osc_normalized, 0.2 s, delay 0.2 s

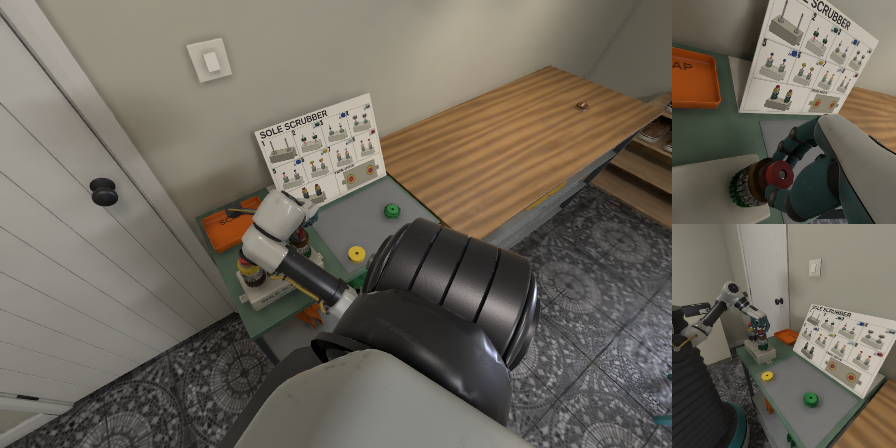R 342 -366 176, 0 0 -100, 43 -90 0, 24, tips 16 27 124, 24 66 125, 6 67 125, -10 40 64, -21 39 58. Base. Head -57 52. Camera 31 -66 750, 33 -51 -79, -84 -54 0

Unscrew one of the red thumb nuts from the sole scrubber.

[0.001, -0.002, 0.003, 0.003, -0.011, 0.363, 0.85, -0.007, 0.029, -0.013, -0.001, -0.018, -0.008, -0.001, -0.006, -0.004, 0.000, 0.000, -0.011, -0.003, -0.003, -0.007, 0.000, 0.000, 0.000, 0.000, 0.000]
